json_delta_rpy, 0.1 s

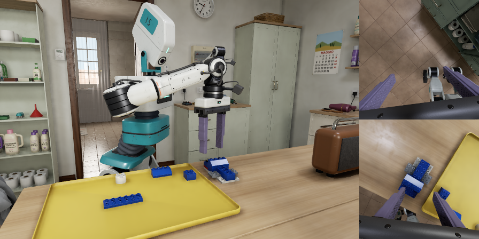R 451 -344 93, 0 0 -100, -48 -88 0, 73. L 368 300 218, 0 -1 -100, 15 -99 1, 128. Base. Camera 570 -1047 315, -31 93 -18, 95 31 1

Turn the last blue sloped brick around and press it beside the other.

{"right": {"position": {"x": -4.3, "y": -2.6, "z": 0.3}, "rotation": {"roll": 0.0, "pitch": 0.0, "yaw": 4.0}}}
